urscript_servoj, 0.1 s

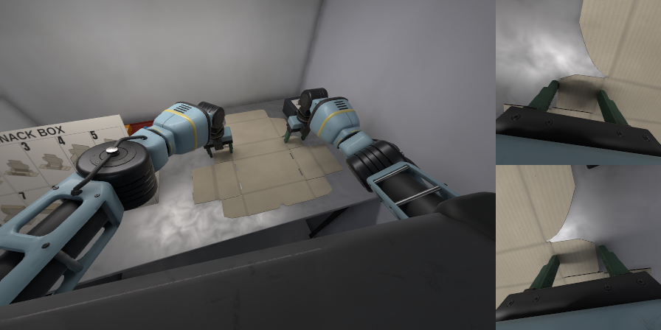R joints 82 21 -35 42 42 -86 2, 668 -329 15, 10 6 -99, 6 -100 -5, 75. L joints 101 -9 -102 27 91 -68 40, 649 9 15, 11 -5 -99, 5 -100 5, 75. Torso joints 440. Base. Head -11 53. Camera 168 -14 544, 59 -12 -80, -19 -98 0
servoj([1.4251, 0.3582, -0.6092, 0.7368, 0.7381, -1.5053, 0.0389]) # right
rq_move(81) # right
servoj([1.7554, -0.1587, -1.7778, 0.4643, 1.5957, -1.1869, 0.7017]) # left
rq_move(81) # left
set_torso([0.440])
set_base([0.000, 0.000, 0.0000])
set_head([-0.1922, 0.9227])

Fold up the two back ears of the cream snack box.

servoj([1.4203, 0.3513, -0.6115, 0.7423, 0.7344, -1.5033, 0.0470]) # right
servoj([1.7432, -0.2136, -1.7678, 0.3636, 1.6032, -1.1995, 0.6540]) # left
